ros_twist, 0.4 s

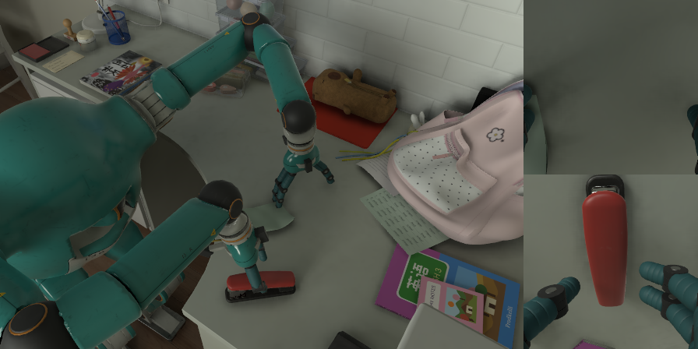R 494 98 79, 19 18 -97, -69 72 0, 50, tips 0 -35 145, 12 32 147, -12 32 146. L 432 379 22, 9 6 -99, 54 84 10, 126, tips 0 75 145, 12 -74 147, -12 -74 147. Camera 754 -259 829, -40 56 -73, 82 57 -1

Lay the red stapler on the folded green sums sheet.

right_twist: {linear: {x: 0.000, y: 0.000, z: -0.083}, angular: {x: 0.00, y: 0.00, z: -0.02}}
right_gripper: {position: 0.049}
right_thumb: {thumb_x: 0.000, thumb_y: 0.002, thumb_z: 0.000}
right_index: {index_x: 0.000, index_y: 0.004, index_z: 0.000}
right_middle: {middle_x: 0.000, middle_y: 0.003, middle_z: 0.000}
left_twist: {linear: {x: 0.000, y: 0.002, z: 0.001}, angular: {x: 0.00, y: 0.00, z: 0.00}}
left_gripper: {position: 0.126}
left_thumb: {thumb_x: 0.000, thumb_y: 0.000, thumb_z: 0.000}
left_index: {index_x: 0.000, index_y: -0.003, index_z: 0.001}
left_middle: {middle_x: 0.000, middle_y: 0.003, middle_z: 0.000}
